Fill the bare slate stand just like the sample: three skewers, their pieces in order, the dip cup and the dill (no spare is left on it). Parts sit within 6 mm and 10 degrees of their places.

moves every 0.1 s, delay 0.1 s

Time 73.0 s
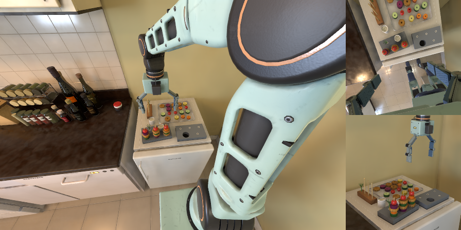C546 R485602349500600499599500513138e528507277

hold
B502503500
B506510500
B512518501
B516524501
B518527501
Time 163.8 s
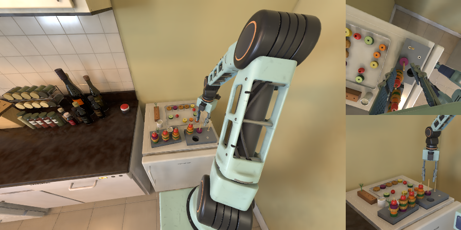C546 R547643377501600502571500429048e544519307

R486483532502498498500
R483493541503498497505
R480502546503498496500e493519528
R478509549504498496500e491523531
R480514547504497497500
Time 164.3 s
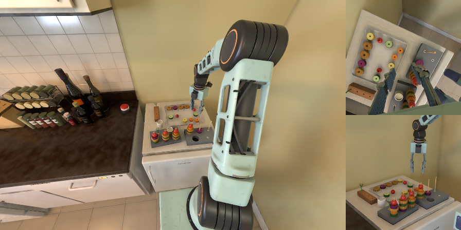C546 R537642400507600506574499432053e540526318

R479517546505497497500
R480520546506497496500
R480523546506497496500
R480524545505498496500
R481526543505498497500
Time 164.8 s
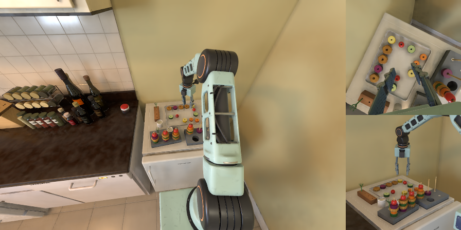C546 R527652423513598514576499435053e530545335

R482526541505497497500
R484526538505497497500
R487524532504498498500
R490521525504499499500
R494516516503499499500
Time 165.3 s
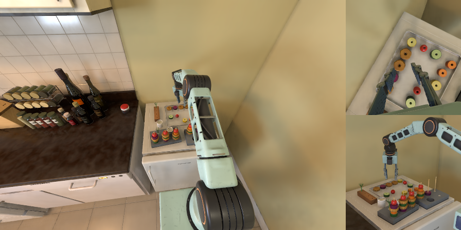C546 R519666442517597520578500438053e523568345

R497511508
R499505503
hold
hold
R500503501
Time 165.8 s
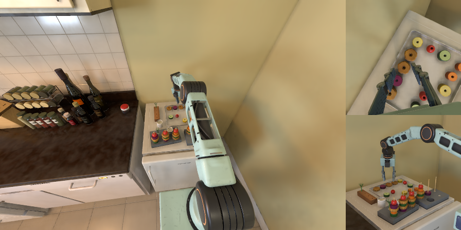C546 R518668443517596521579500438053e522572346

R500506501
R500510500
R500513500
R500515500
R500515500
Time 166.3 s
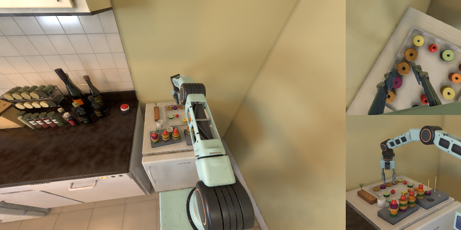C546 R518675443517596521579500438053e521576347

R500511500
R500507500
hold
hold
R500500500500500500486
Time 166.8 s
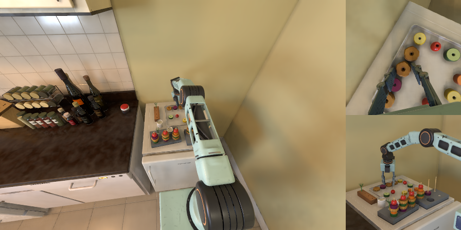C546 R518678443517596521579500438053e521578348

R500500500
hold
hold
hold
hold
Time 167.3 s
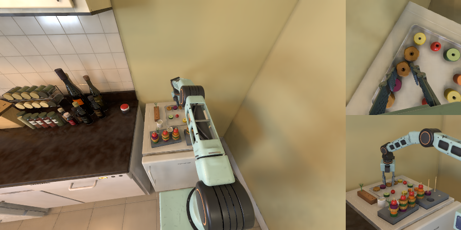C546 R518678443517596521579500438044e521578348

R500500500500500500494
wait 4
R500493500
R501486498
R504480490500501500500
R509478481500502500500
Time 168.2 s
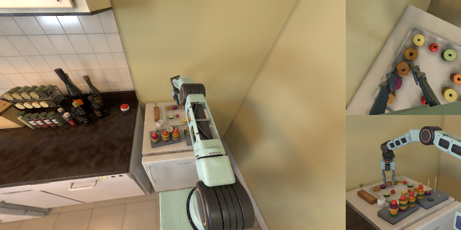C546 R520671440517596522578500438044e522572346

R514474471500503500500
R518474463499504500500
R520476459499505500500e512452477
R520478459499506500500
R520479459498506500500
